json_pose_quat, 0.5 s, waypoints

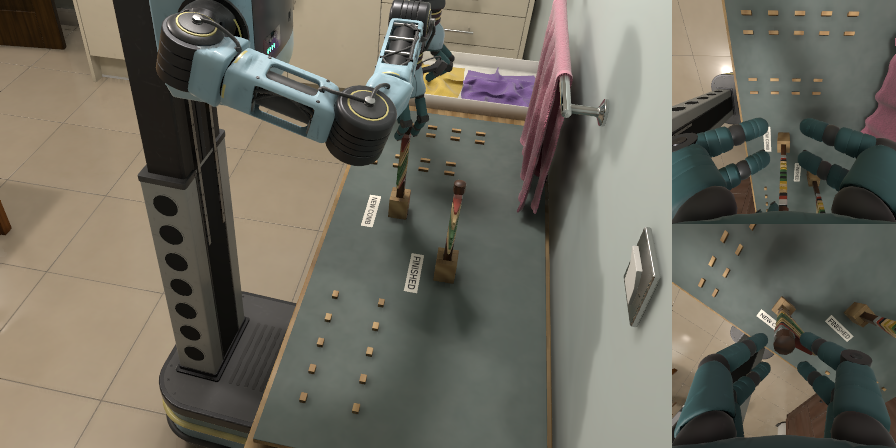R 350 64 244, 0 -1 -100, 69 -73 1, 33, tips 18 -24 132, 19 24 131, -19 23 131, -19 -24 131. L 353 254 248, 0 0 -100, 100 6 0, 26, tips 19 21 109, 19 -21 109, -19 -21 109, -19 21 109. Base. Camera 527 -1064 976, -20 73 -66, 96 27 2
{"right": {"position": [0.350, 0.064, 0.244], "rotation": [0.003, 0.929, 0.371, 0.000], "gripper": 0.033, "thumb": [0.018, -0.024, 0.132], "index": [0.019, 0.024, 0.131], "middle": [-0.019, 0.023, 0.131], "ring": [-0.019, -0.024, 0.131]}, "left": {"position": [0.353, 0.254, 0.248], "rotation": [0.001, -0.687, -0.727, 0.002], "gripper": 0.026, "thumb": [0.019, 0.021, 0.109], "index": [0.019, -0.021, 0.109], "middle": [-0.019, -0.021, 0.109], "ring": [-0.019, 0.021, 0.109]}, "base": [0.000, 0.000, 0.000]}

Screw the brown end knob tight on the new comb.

{"right": {"position": [0.371, 0.060, 0.244], "rotation": [0.003, 0.562, 0.827, 0.001], "gripper": 0.032, "middle": [-0.019, 0.024, 0.131]}, "left": {"position": [0.353, 0.254, 0.247], "rotation": [0.002, -0.687, -0.727, 0.001], "gripper": 0.027, "index": [0.019, -0.021, 0.108], "middle": [-0.019, -0.021, 0.108], "ring": [-0.019, 0.021, 0.108]}}
